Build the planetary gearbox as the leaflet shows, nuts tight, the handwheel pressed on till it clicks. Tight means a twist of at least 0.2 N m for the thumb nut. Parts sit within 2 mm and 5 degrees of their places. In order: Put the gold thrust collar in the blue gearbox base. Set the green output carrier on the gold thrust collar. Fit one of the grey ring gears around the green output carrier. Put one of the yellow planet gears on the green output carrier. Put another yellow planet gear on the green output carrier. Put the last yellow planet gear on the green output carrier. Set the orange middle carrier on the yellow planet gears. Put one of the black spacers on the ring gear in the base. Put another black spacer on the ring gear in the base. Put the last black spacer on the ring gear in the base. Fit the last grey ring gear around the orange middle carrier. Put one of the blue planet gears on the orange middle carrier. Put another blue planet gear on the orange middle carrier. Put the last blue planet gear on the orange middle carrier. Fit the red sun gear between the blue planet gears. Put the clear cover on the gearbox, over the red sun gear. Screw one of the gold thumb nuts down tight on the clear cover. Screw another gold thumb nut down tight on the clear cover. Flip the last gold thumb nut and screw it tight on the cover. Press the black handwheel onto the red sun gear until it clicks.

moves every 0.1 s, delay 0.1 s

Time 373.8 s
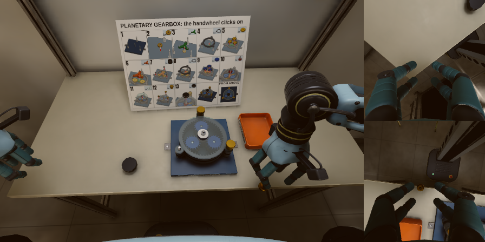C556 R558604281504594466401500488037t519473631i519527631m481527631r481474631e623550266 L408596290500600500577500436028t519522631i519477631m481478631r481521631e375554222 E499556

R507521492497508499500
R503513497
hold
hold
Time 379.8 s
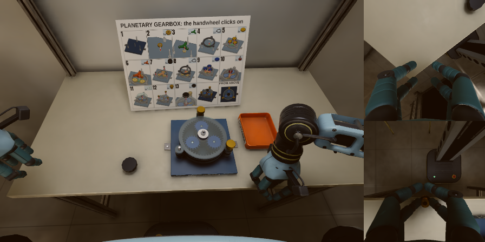C556 R561622278501593462400501498000t518491629i519505628m481515631r481487631e624554261 L408596290500600500577500436028t519522631i519477631m481478631r481521631e375554222 E499556

Rt500503499i500495498m500485495r500515494
Rt500496502i500505502m500495499r500505499
Rt500495502i500506502m500497499r500504499
hold
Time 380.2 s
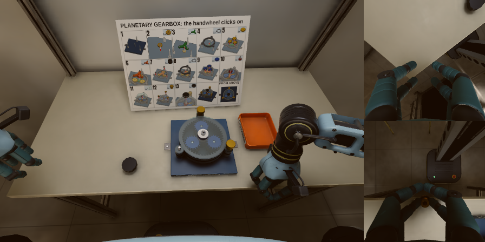C556 R561622278501593462400501498000t518490629i519505628m481516631r481487631e624554261 L408596290500600500577500436028t519522631i519477631m481478631r481521631e375554222 E499556

Rt500503499i500497499m500489496r500511496
Rt500509496i500488494m500482492r500518491
Rt500510496i500486494m500481492r500519491
hold
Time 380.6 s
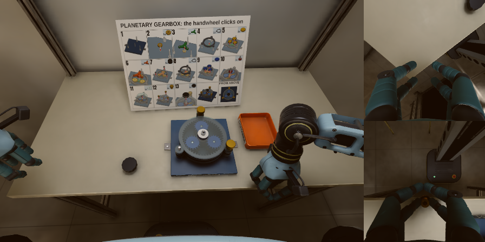C556 R561622278501593462400501498000t518492629i519504627m481515631r481488631e624554261 L408596290500600500577500436028t519522631i519477631m481478631r481521631e375554222 E499556

Rt500499500i500499500m500490496r500509496
Rt500496502i500506502m500496499r500503499
hold
Rt500497501
Rt500503498i500496498m500489496r500511495
Rt500509496i500488494m500482492r500518492
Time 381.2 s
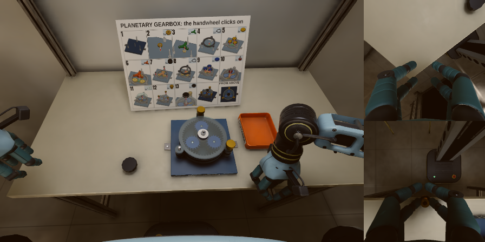C556 R561622278501593462400501498004t518488630i519508629m481516631r481487631e624554261 L408596290500600500577500436028t519522631i519477631m481478631r481521631e375554222 E499556

Rt500509496i500486494m500481492r500519491
Rt500507497
Rt500499501i500500501m500491497r500509497
Rt500496502i500506502m500497499r500504499
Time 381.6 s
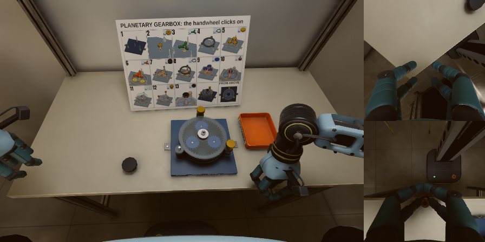C556 R561622278501593462400501498000t518492628i519504627m481515631r481488631e624554261 L408596290500600500577500436028t519522631i519477631m481478631r481521631e375554222 E499556

Rt500496502
Rt500499500i500502500m500494498r500506497
Rt500505498i500493497m500486495r500514494
Rt500509495i500486493m500481491r500519491
